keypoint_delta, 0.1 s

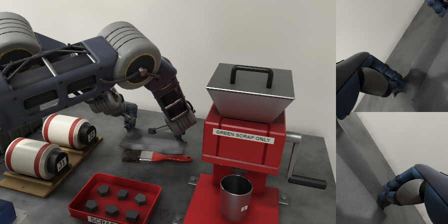R 34 541 918, 4 94 34, 1 -34 94, 0, tips 13 33 105, 18 45 106, 3 44 106, -11 38 103. L -122 526 948, 3 97 25, -41 24 -88, 0, tips 13 -30 104, 18 -42 105, 3 -42 105, -11 -38 102. Camera 580, 0 45 89, 100 -1 0

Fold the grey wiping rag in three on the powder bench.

R501503504500502495500499503t501515495i500489497m500496498r500501499 L501508488505492535504486533t501487495i499507497m501503498r500499500
